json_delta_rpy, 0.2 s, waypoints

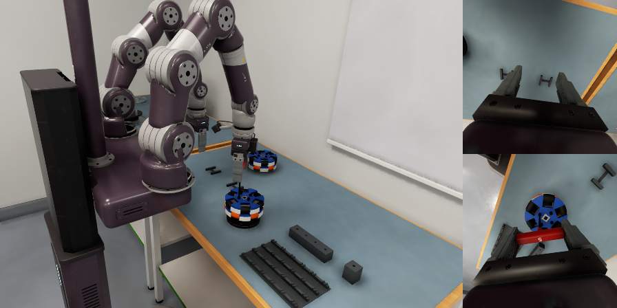R 340 -119 189, -1 0 -100, 74 67 0, 83. L 356 187 163, 0 0 -100, 1 100 0, 70. Base. Camera -246 -859 669, 54 73 -41, 81 -58 4

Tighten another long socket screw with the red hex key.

{"right": {"position": {"x": 0.7, "y": 0.0, "z": 0.4}, "rotation": {"roll": 0.0, "pitch": 0.1, "yaw": -30.0}, "grip": 0.78}, "left": {"position": {"x": 0.1, "y": 0.0, "z": 0.0}, "rotation": {"roll": 0.1, "pitch": 0.0, "yaw": 0.0}}, "base": {"forward": 0.6, "left": 0.4, "turn_left": 0.0}}
